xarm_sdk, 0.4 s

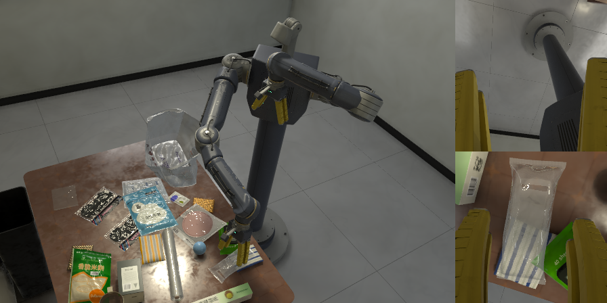R 782 -12 82, 30 -6 -95, -56 -82 -12, 88. L 365 -3 503, 0 0 -100, -45 -89 0, 110. Camera 1722 84 1456, -74 -13 -66, -25 96 9
right.set_servo_cartesian([782.2, -12.0, 82.2, -173.0, -16.2, -36.1])
right.set_gripper_position(682)
left.set_servo_cartesian([365.4, -3.3, 502.8, 179.9, 0.0, -26.5])
left.set_gripper_position(849)

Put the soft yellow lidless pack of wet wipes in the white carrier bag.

right.set_servo_cartesian([796.5, -14.6, 37.4, -172.5, -16.6, -36.2])
right.set_gripper_position(679)
left.set_servo_cartesian([365.4, -3.4, 502.8, 179.9, 0.0, -26.5])
left.set_gripper_position(850)
